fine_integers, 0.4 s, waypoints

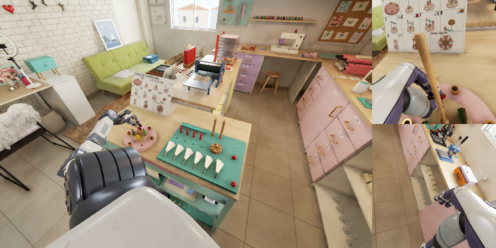R 514 -137 423, 0 0 -100, 96 -29 0, 96, tips 15 -12 123, 21 106 124, 4 106 125, -13 107 122, -28 104 102. L 283 797 95, 39 -22 -89, -57 -82 -5, 0, tips 14 -38 124, 23 -51 125, 6 -53 125, -10 -42 56, -22 -41 51. Head 51 42. Camera 103 65 720, 47 58 -67, 77 -63 0
51447,-13664,42268,25265,18645,38,9600,1496,-1195,12309,2111,10564,12424,396,10618,12530,-1254,10668,12163,-2814,10436,10223,28288,79730,9468,28279,-8988,6947,0,1441,-3787,12400,2340,-5125,12543,612,-5310,12459,-1017,-4248,5604,-2183,-4130,5079,8861,7334

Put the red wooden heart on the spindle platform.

51414,-13669,42281,25263,18647,42,9600,1493,-1193,12310,2113,10562,12425,394,10616,12531,-1256,10666,12164,-2815,10434,10224,28253,79535,8950,28289,-7511,6907,0,1641,-5187,11900,2174,-4340,12244,569,-4771,12173,-1065,-4199,5662,-2144,-4130,5076,8852,7334
